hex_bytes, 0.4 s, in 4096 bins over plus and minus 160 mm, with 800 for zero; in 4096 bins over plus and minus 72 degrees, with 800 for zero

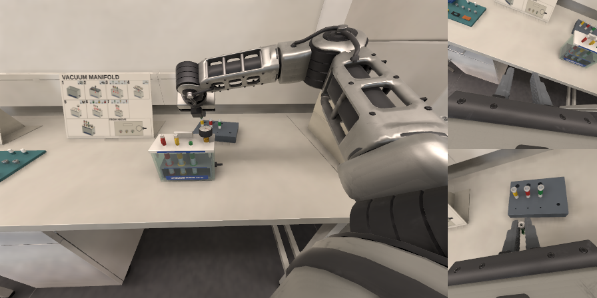R -85 220 526, -2 69 72, 100 0 3, 11. L -401 133 37, -14 62 77, 98 0 18, 32. Base. Head -35 36. Camera 392, 0 59 81, 100 0 0

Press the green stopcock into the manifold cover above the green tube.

5FF78B40E85580E7A5FFF800800800800800800B56800800800800800
